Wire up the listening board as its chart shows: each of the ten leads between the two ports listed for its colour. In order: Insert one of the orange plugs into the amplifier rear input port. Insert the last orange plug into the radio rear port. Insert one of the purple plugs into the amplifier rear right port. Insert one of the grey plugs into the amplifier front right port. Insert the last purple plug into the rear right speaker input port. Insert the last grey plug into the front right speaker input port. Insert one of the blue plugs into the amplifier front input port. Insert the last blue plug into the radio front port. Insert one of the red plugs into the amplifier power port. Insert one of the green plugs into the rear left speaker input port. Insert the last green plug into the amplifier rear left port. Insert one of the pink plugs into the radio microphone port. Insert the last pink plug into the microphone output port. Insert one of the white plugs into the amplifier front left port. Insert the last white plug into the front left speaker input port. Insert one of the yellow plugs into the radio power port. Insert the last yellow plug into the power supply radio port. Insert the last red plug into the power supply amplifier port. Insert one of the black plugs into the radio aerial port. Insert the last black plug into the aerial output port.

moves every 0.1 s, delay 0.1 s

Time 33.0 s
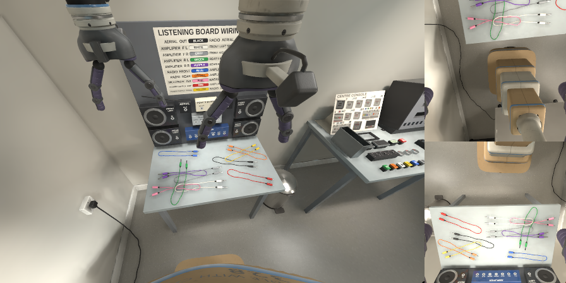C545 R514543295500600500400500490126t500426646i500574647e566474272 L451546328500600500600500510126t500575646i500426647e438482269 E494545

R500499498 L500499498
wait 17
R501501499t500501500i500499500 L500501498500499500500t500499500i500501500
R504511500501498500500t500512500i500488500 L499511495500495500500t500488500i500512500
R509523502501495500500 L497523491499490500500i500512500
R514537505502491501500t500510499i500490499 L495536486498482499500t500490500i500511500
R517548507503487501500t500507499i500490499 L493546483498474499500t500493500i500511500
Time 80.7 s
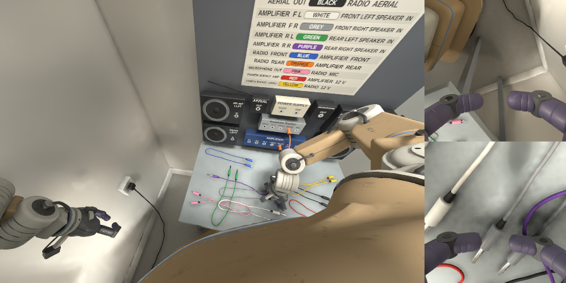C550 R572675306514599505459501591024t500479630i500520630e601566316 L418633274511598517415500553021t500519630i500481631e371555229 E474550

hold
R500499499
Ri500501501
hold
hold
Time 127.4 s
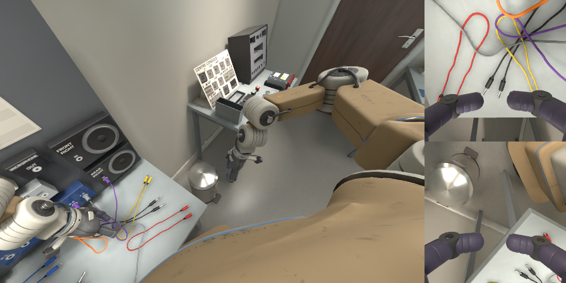C551 R516635320478598502488499401020t500481630i500518631e580548331 L418633274510598517415500553021t500519630i500481631e371555228 E474550

B504486476
B502493489
hold
hold
hold
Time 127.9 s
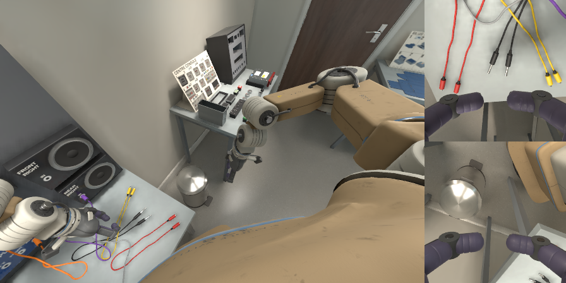C551 R516635320478598502488499401020t500481630i500518631e579548331 L418633274510598517415500553021t500519630i500481631e371555229 E474550

hold
hold
E513500
E539500
E573500
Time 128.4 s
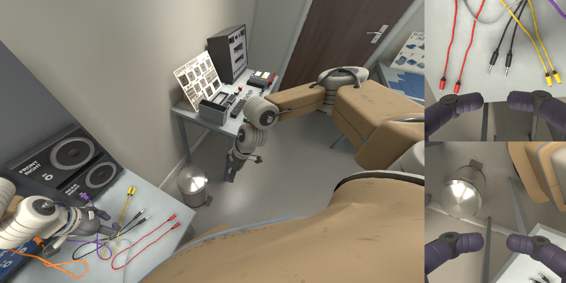C550 R517635320479598502487499401020t500481630i500518631e581548331 L419633275511598517416500554021t500519630i500481631e372555231 E475550

E605500
E625500
E631500
E622500
E598500
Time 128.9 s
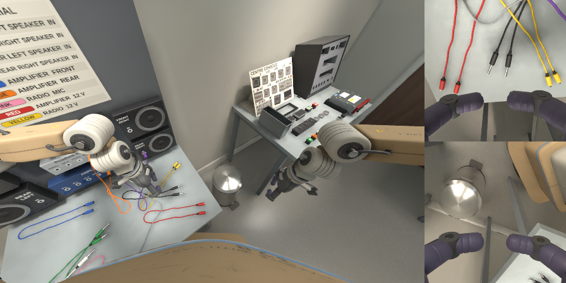C550 R561635299483598513439499421020t500481630i500518631e621548276 L453633310518598509455500589021t500519630i500481631e390555296 E505550

E563500
hold
hold
hold
hold
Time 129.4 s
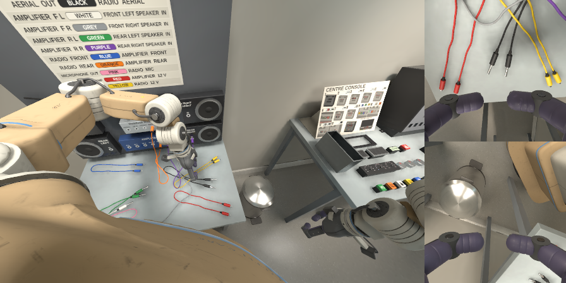C550 R581635274488598518415499447020t500481630i500518631e629549231 L483633321520598503488500599021t500519630i500481631e419555330 E526550

hold
hold
L497499497500492500500e502497501
L494500494500484501500e503493503
L488503488500475501500e504489504
L481505483499468501500e506488503
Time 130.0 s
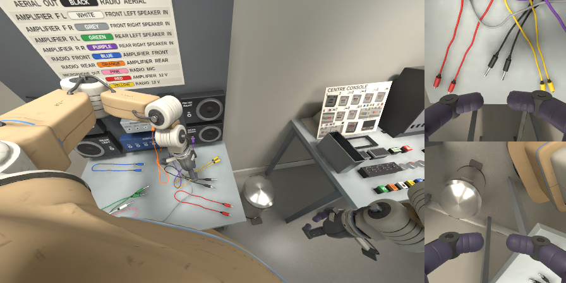C550 R581635273488598518415499447020t500481630i500518631e629548231 L482634320519598506472500596021t500519630i500481631e420553331 E526550

L475507479499465502500e509486506
L472508477499464502500e513489506
L470509475498463502500e516495504
L469509475498464501500e517499502
L469510475498464501500
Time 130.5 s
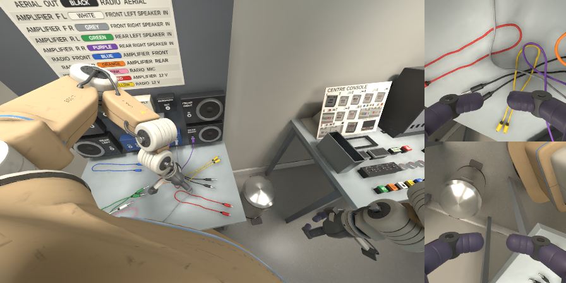C550 R581635274488598518415499447020t500481630i500518631e629548231 L467639308510599514418500558021t500519630i500481631e425548333 E526550

L470510475498465501500e517510500
L473509478498470501500e517507499
L479508480498476501500e526496503
L482507484498479501500e538484502
L478508484499475501500e523498501
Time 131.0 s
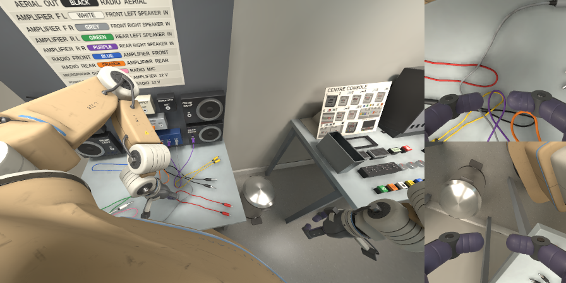C550 R581635274488598518415500447020t500481630i500518631e629549231 L453645297501599513400500506021t500519630i500481631e436551334 E526550

L472511479499468500500e496521497
L468513474498465499500e472531493
L468515474498464499500e450533488
L471518475498464499500e423530478
L474519476498465499500e400521463
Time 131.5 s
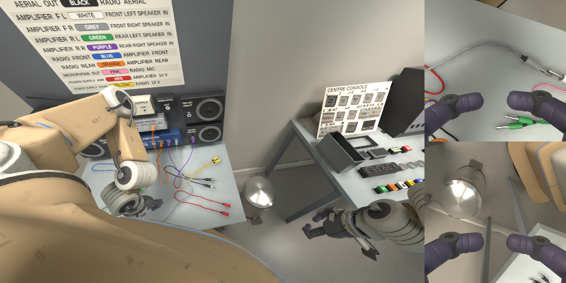C550 R581635274488598518415499447020t500481630i500518631e629548231 L437652285495599509416500446021t500519630i500481631e431561330 E526550

L475520480499466499500e400507449
L478521486500469499500e424495453
L487519493500476498500
L497515498500484497500
L501510499500490498500
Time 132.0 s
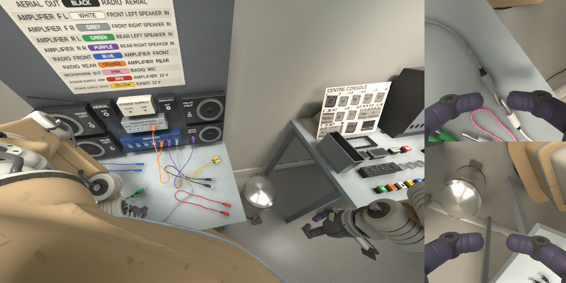C550 R581635274488598518415500447020t500481630i500518631e630549231 L426664277491600503457499410021t500519630i500481631e392567311 E526550

L502503500
hold
hold
L500499499500500499500
hold
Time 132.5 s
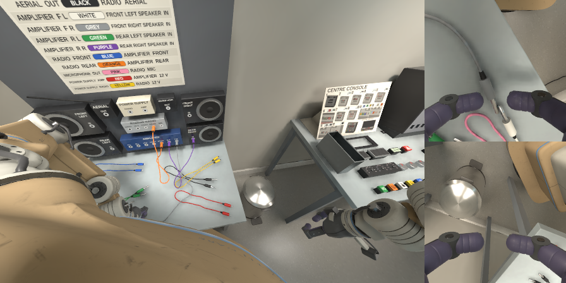C550 R581635274488598518415500447020t500481630i500518631e629549231 L426666277493600503462500407021t500519630i500481631e390567309 E526550

L500502500
L499513506
L498523511500500499500
L499523508
L499518502t500499500i500501499
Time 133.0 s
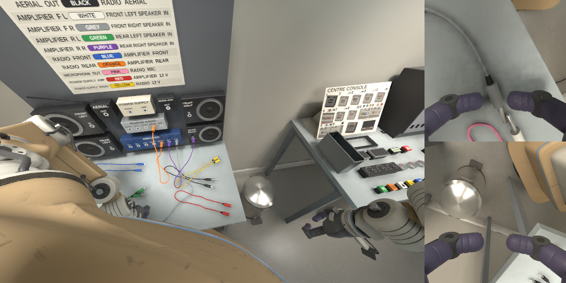C550 R581635274488598518415499447020t500481630i500518631e629549231 L426674280493600502463500407021t500519630i500481631e391568308 E526550

L500512499t500497499i500504498
L500506498t500499500i500501500
L500503499t500498500i500503500
Lt500497499i500506498
Lt500492497i500512494
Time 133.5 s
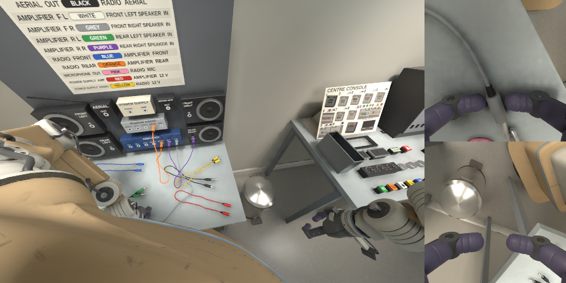C550 R581635274488598518415499447020t500481630i500518631e629549231 L425678280494600502463500407016t500517628i500484629e392571308 E526550

Lt500488494i500519489
Lt500488494i500518489
L500500500t500487495i500518491
L500497500
L500492500t500487494i500518490
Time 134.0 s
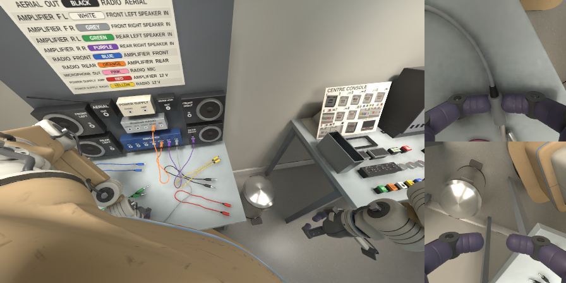C550 R581635274488598518415499447020t500481630i500518631e629549231 L426678280494600502463500407007t500512627i500489627e393571308 E526550

L500483500t500486492i500520488
L500474499t500485491i500521487e493485503
L499477499e495487503
L499489499
hold
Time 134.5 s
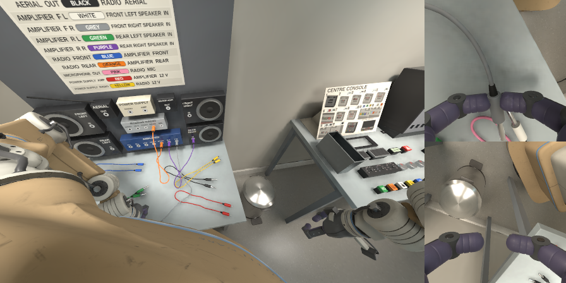C550 R581635274488598518415500447020t500481630i500518631e629549231 L426669280494600502463500407006t500511628i500489628e390566309 E526550

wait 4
L500500498
hold
L500499499
hold
hold
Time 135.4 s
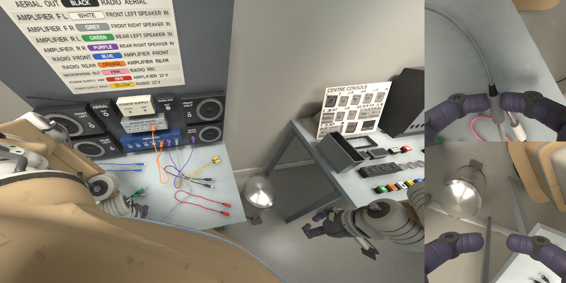C550 R581635274488598518415500447020t500481630i500518631e629549231 L426669280494600502463500407006t500511628i500489628e390566309 E526550

L505494502501502500500
L514487507501505500500
L526480511500509500500
L538474516501514500500e555508536
L538475519502515501500e565506538
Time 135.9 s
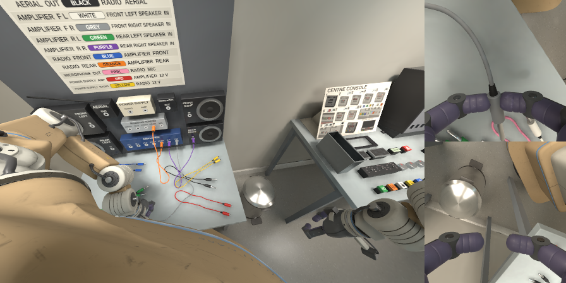C550 R581635274488598518415500447020t500481630i500518631e630549231 L435663284495600503453501412006t500511628i500489628e395567313 E526550

L531480518502513501500e558499528
L527484515502512501500e547498520
L528484515501512501500e531504508
L535479520501514500500e534492511
L540474525502517500500e545469521
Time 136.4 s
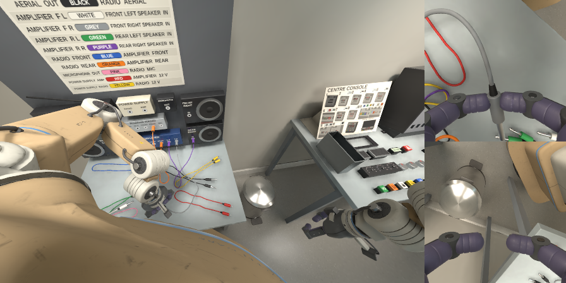C550 R581635274488598518415500447020t500481630i500518631e629549231 L455651295498600507430504428006t500511628i500489628e424566327 E526550

L541471530503520500500e544450523
L539470533502520500500e531444517
L535469535501520499500e512451509
L531468538501520498500
L525468542501520498500
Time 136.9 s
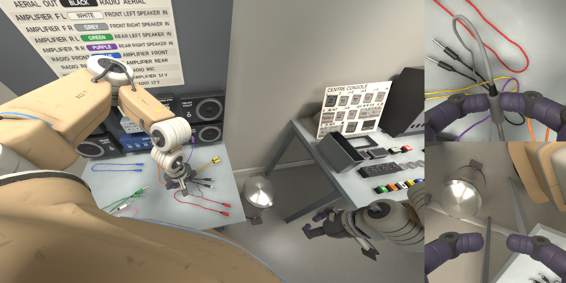C550 R581635274488598518415499447020t500481630i500518631e629549231 L473636312502599511410507456006t500511628i500489628e437545334 E526550

L519469546501519499500
L514469548501517498500
L509470550501516498500
L501472550501515499500e485482497
L495475551501512499500e488484497
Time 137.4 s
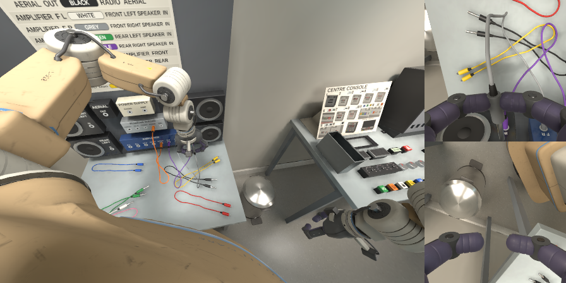C550 R581635273488598518415499447020t500481630i500518631e629549231 L482620338508599510401509487006t500511628i500489628e428531334 E526550

L491479549501507499500e492487497
L489485542
L489490531501501500500
L491494519
L495497509
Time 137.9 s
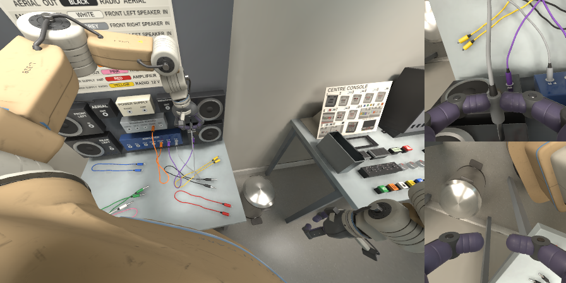C550 R581634273488598518415499447020t500481630i500518631e629548231 L477612361510599509401511497006t500511628i500489628e424525333 E526550

hold
hold
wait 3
L500498498
hold
hold
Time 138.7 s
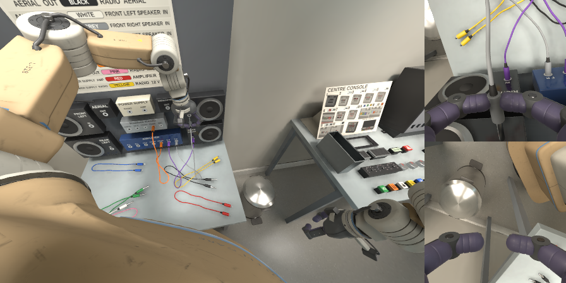C550 R581634273488598518415499447020t500481630i500518631e629548231 L477612362510599510401510497006t500511628i500489628e424525333 E526550

hold
L498498504499500500500
L497498509498500499500
L497499510498500499500
L497499509
L498498510
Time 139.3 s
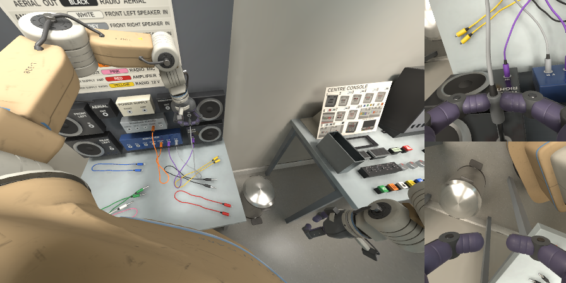C550 R581634273488598518415499447020t500481630i500518631e629548231 L476612365511599508401511497006t500511628i500489628e425525333 E526550

L498498511
L498499510
L498499509
L498499508
L498498509
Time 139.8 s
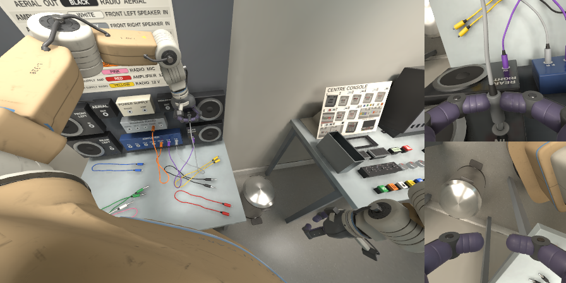C550 R581634274488598518415500447020t500481630i500518631e629548231 L475612371511599507401511497006t500511628i500489628e427526334 E526550

L498498510
L498499510
L498499507
hold
hold
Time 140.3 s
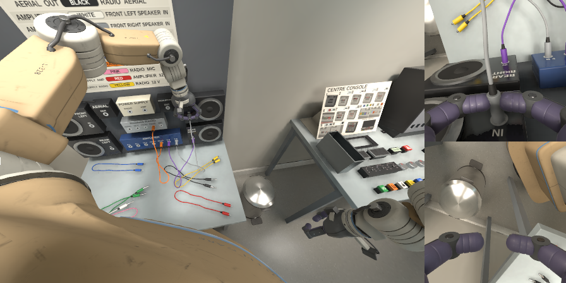C550 R581634274488598518415499447020t500481630i500518631e629548231 L475612374511599507401511497006t500511628i500489629e429526334 E526550

hold
hold
hold
hold
L499499501t500491494i500514493
L500499499t500498499i500503499
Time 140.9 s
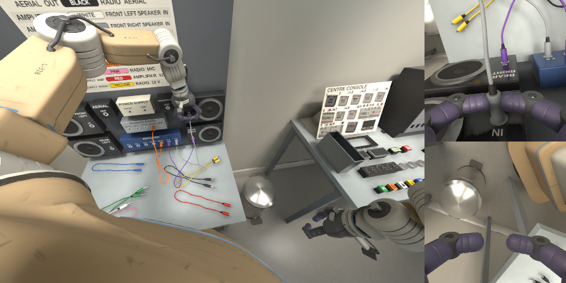C550 R581634274488598518415499447020t500481630i500518631e629548231 L475612374511599507401511497006t500511629i500489629e429526334 E526550

Lt500502500i500499500
L500498497t500503500i500497500
L500492489i500498500
L499486479t500500499i500500499
L491483470500504501500t500505500i500495500
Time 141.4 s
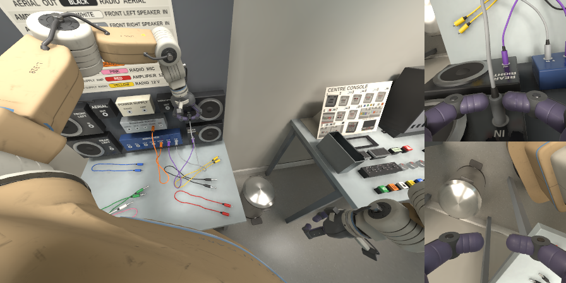C551 R581634273488598518415499447020t500481630i500518631e629548230 L475610371511599508401511497012t500515629i500486629e427525333 E526550

L480482465500509501500i500495501e472485491
L466486465501512501500t500505501i500495502e463485486
L455491465501514502500e453493481
L449498469500515502500t500501501i500498501e454504479
L447504473500515502500e452510475
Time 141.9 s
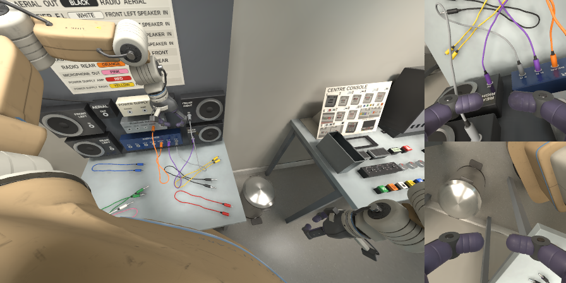C550 R581635273488598518415499447020t500481630i500518631e629548231 L459603354510599509402509516023t500520629i500481630e408520326 E526550

L446510476500515502500
L447515478501515502500
L448520480501515501500
L449524482501515501500
L453529486502515502500
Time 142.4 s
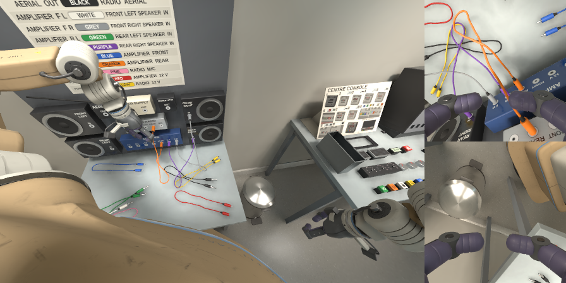C550 R581635274488598518415499447020t500481630i500518631e630549231 L430612342511599507410507543024t500521630i500480631e382530309 E526550

L455534488502515502500
L459537491502515502500
L462539493502515501500
L465543496502514501500e495502491
L468546500503514501500e501497504
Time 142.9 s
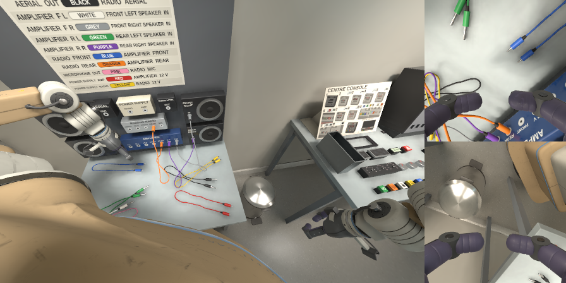C550 R581635274488598518415500447020t500481630i500518631e630549231 L407633337512599507426504567024t500521630i500480631e372542292 E526550

L473549505503514501500e509497518
L478550509503514500500e517503528
Re500501500 L485546514503512500500e520513531
L492539516503510500500e522520527
L498529514503507500500
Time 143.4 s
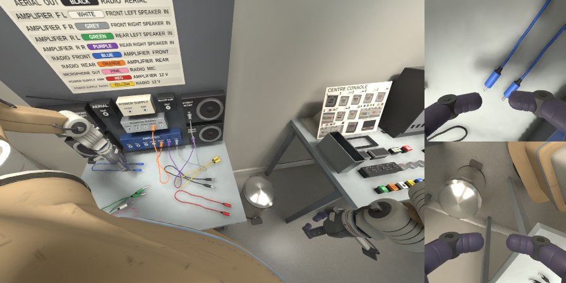C550 R581634274488598518415500447020t500481630i500518631e630548231 L394661343513599507446502584024t500521630i500480631e380546305 E526550

L502519512502505500500
L503509507
L503501502
hold
hold
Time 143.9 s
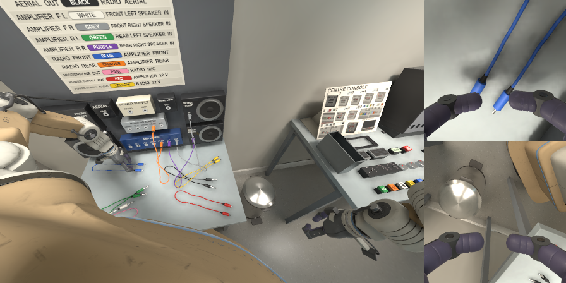C550 R581635274488598518415500447020t500481630i500518631e630549231 L394667347514599507450500587024t500521630i500480631e384550310 E526550

hold
hold
hold
L501498500
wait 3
L513509511501491500500t500503500i500497500
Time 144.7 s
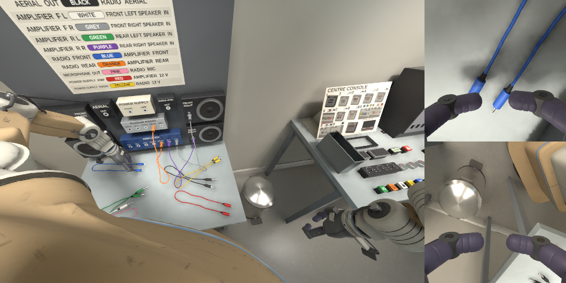C550 R581635274488598518415500447020t500481630i500518631e630549231 L394667347514599508450500586024t500521630i500480631e385550310 E526550

L525520521501483500500
L519521515500487500500
L507517506
L501509499
hold
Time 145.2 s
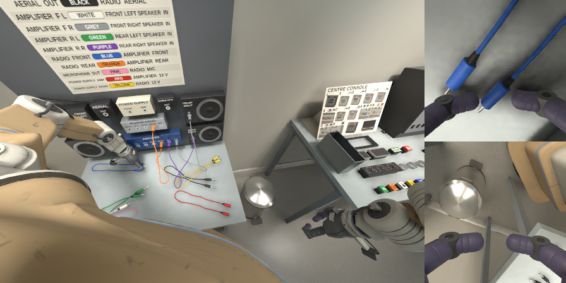C550 R581635273488598518415499447020t500481630i500518631e629548231 L401677353512599510436500577030t500523630i500477631e393559315 E526550

hold
hold
L500502500t500498500i500501500
L500504500t500495499i500505498
L501503499t500494500i500505500
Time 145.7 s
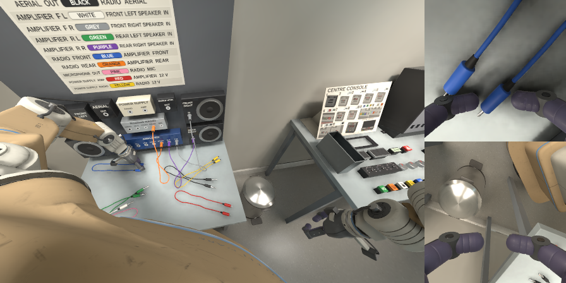C550 R581635274488598518415500447020t500481630i500518631e630549231 L401677354512599510436500577028t500522629i500478630e394560315 E526550

Lt500497501i500504501
Li500503502
Lt500499501i500503501
Lt500498501i500504501
Lt500497501
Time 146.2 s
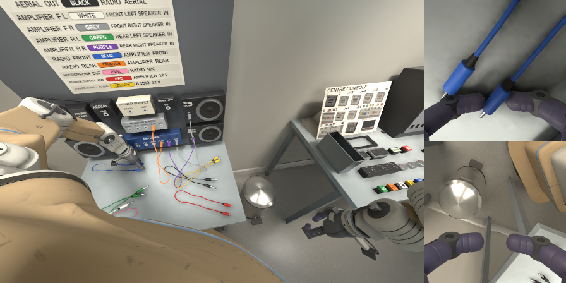C550 R581635274488598518415499447020t500481630i500518631e629549231 L401678354512599511436500577018t500518629i500483629e394560316 E526550

Li500503501
Lt500499500i500503499
Lt500494497i500512494
Lt500488493i500520488
Lt500488493i500519488
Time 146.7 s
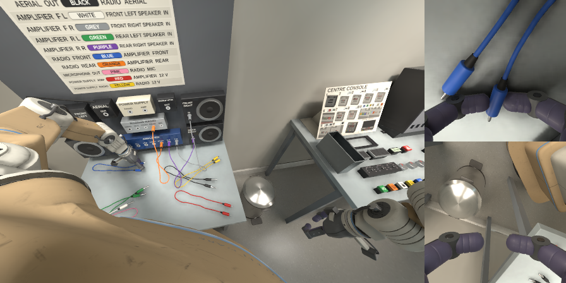C550 R581635274488598518415499447020t500481630i500518631e629549231 L401678354512599510436500577009t500514627i500489628e394561315 E526550

L500500498t500487494i500519489
Li500519489
L500499498t500487494
L500495496i500520488
L500489494
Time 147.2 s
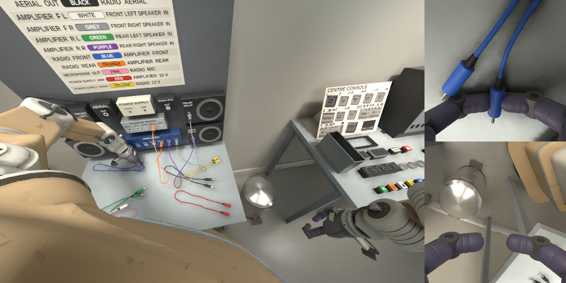C550 R581635274488598518415500447020t500481630i500518631e629549231 L401678354512599510436500577007t500512627i500489628e394561315 E526550

L501478489t500489495i500519488
L503472485t500493497i500514492
L503480488t500496498i500510494
Lt500494496i500513492
Lt500494496i500512493
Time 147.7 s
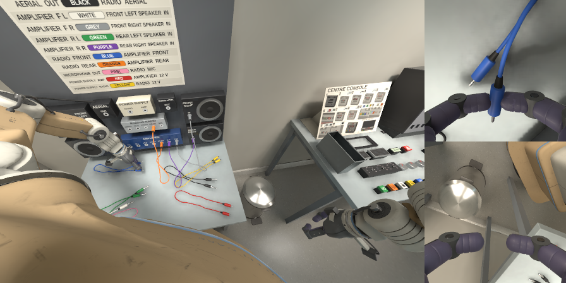C550 R581635274488598518415500447020t500481630i500518631e630549231 L402669349512599511436499577007t500513629i500489629e386552312 E526550

Lt500495498i500509495
hold
hold
L499498498t500493497i500511495
hold
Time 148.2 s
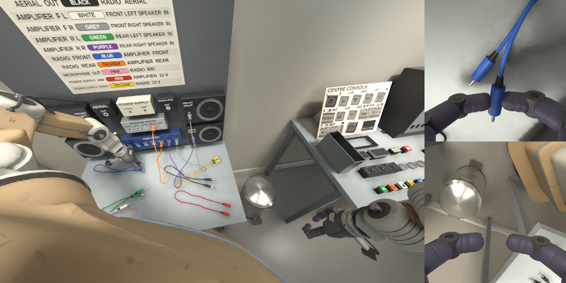C550 R581635274488598518415500447020t500481630i500518631e630549231 L402669349512599510436500577008t500513629i500489629e386552311 E526550

hold
hold
L504488498498494499500
L508478497496487498500
L512474496493480495500t500492496i500513493
L516474498491474493500t500490495i500515491
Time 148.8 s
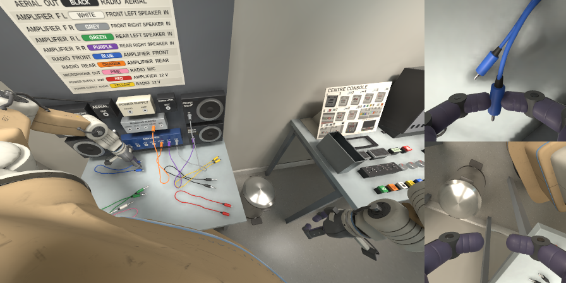C550 R581635274488598518415500447020t500481630i500518631e630549231 L403664348513599509429503570007t500513629i500489630e385549310 E526550

L519479500491471491500t500489494i500517489
L520484502492470490500t500488492i500519486
L519487503493470489500t500487491i500521484
L519489505495471488500t500485490i500523482
L520492507496471488500t500486491
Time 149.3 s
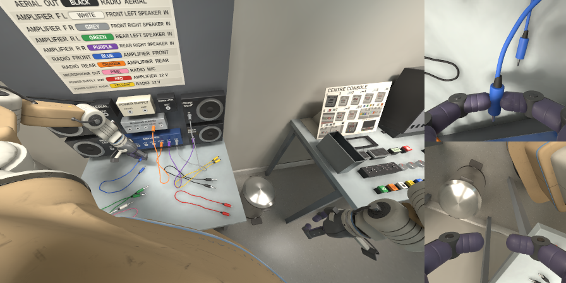C550 R581635274488598518415499447020t500481630i500518631e630549231 L413654349526596504406525522006t500512629i500489630e382547308 E526550

L520494508497471487500t500487493i500522485
L518496511499473488500t500487492i500523484
L515498514501477490500t500486491i500523482
L511499516501486494500
L506499515501495497500
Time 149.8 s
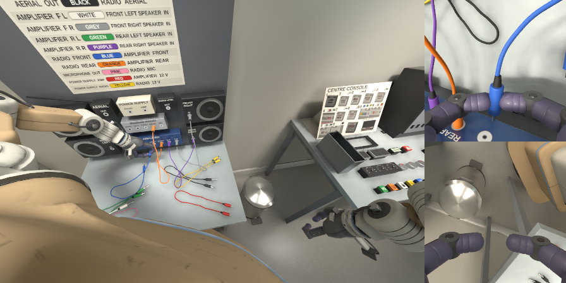C550 R581635274488598518415500447020t500481630i500518631e630549231 L423652356541589518415545474006t500512629i500489630e381548306 E526550

L502499509501499499500t500489494i500519487
Lt500493496i500514491
Lt500495498i500512493
hold
Lt500494497
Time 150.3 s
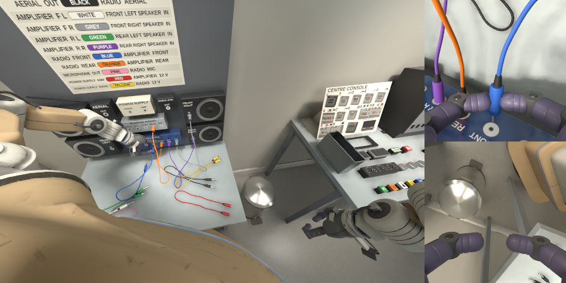C550 R581635274488598518415500447020t500481630i500518631e630549231 L425653360543588520417547470007t500513629i500489630e383549308 E526550

L500499501500501500500
L500499505499503500500
L500499508499503500500e510501511
L499499508
L499498508
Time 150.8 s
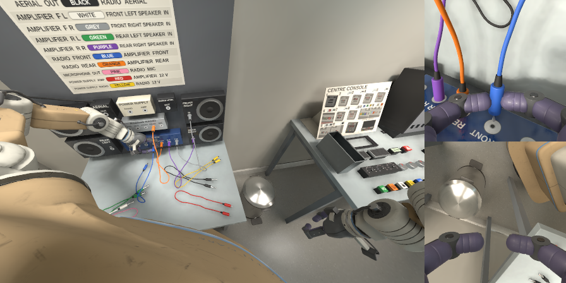C550 R581635274488598518415500447020t500481630i500518631e630549231 L425653362543588518416547472007t500513630i500489630e385550310 E526550

L499498506
L499497506
L499497507t500492495i500514491
L498498509t500490494i500516489
L498498509t500488493i500518487
